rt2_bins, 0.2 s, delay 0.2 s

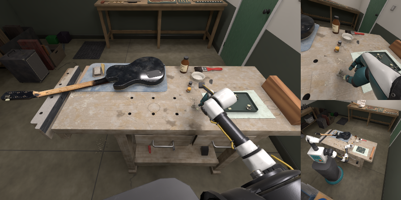R 468 -463 66, 27 22 -94, 65 -76 0, 8, tips 15 30 124, 15 63 125, 7 44 74, -10 40 66, -21 39 59. Base. Head -18 48. Camera 65 -30 662, 64 -20 -74, -31 -95 0

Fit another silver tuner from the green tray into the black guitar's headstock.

0 133 131 124 128 128 128 235 128 128 128 128 128 128 128 128 128 128 128 128 128 128 128 128 128 128 128 128
